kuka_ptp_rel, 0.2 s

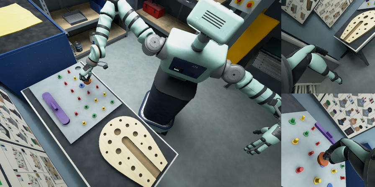R joints 75 134 -98 128 55 -35 85, 358 -545 121, 3 -6 -100, 88 -48 6, 0, tips 12 37 103, 17 37 102, 2 50 107. L joints 50 79 8 119 130 -118 61, 459 306 322, 0 0 -100, -91 42 0, 81, tips 13 10 103, 18 -89 104, 3 -90 105. Torso joints 155. Base. Camera 743 -134 794, -54 -8 -84, -34 93 13

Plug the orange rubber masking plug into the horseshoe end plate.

R: PTP_REL {A1 1.86, A2 -4.42, A3 2.17, A4 3.99, A5 -2.34, A6 -7.05, A7 6.78}
R: SET_thumb({thumb_x -0.3, thumb_y -0.3, thumb_z 1.3})
L: PTP_REL {A1 -0.08, A2 0.02, A3 0.10, A4 0.03, A5 0.03, A6 0.00, A7 0.00}
